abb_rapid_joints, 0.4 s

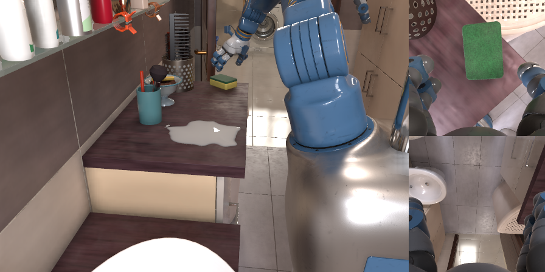R joints -28 34 9 85 -22 75 -46, 446 39 1199, 0 0 -100, 0 100 0, 115, tips 0 -72 116, 15 70 117, -15 70 117. L joints -11 66 -46 59 0 40 131, 675 355 999, 27 39 -88, 74 -67 -7, 89, tips 0 57 116, 15 -55 117, -15 -55 117. Torso joints 255. Camera -614 287 1329, 89 11 -44, 12 -99 0
T_ROB_R: MoveAbsJ [-27.6,33.9,9.4,85.2,-22.2,74.8,-45.6], vmax, fine, tool0;
T_ROB_R: g_MoveTo 114.6;
T_ROB_R: Set_thumb [0.0,-71.6,115.8];
T_ROB_R: Set_index [15.3,70.4,117.4];
T_ROB_R: Set_middle [-15.3,70.4,117.4];
T_ROB_L: MoveAbsJ [-11.2,65.7,-45.7,59.1,0.2,40.1,130.8], vmax, fine, tool0;
T_ROB_L: g_MoveTo 89.4;
T_ROB_L: Set_thumb [0.0,56.8,115.8];
T_ROB_L: Set_index [15.2,-55.1,117.2];
T_ROB_L: Set_middle [-15.2,-55.1,117.2];
Set_torso [255.0];

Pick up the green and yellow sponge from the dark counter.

T_ROB_R: MoveAbsJ [-27.6,33.7,9.5,85.4,-22.2,74.7,-45.6], vmax, fine, tool0;
T_ROB_L: MoveAbsJ [-5.5,72.9,-44.9,48.5,1.5,42.2,132.3], vmax, fine, tool0;
T_ROB_L: g_MoveTo 88.6;
T_ROB_L: Set_thumb [0.0,55.9,115.8];
T_ROB_L: Set_index [15.2,-55.8,117.6];
T_ROB_L: Set_middle [-15.2,-55.8,117.6];
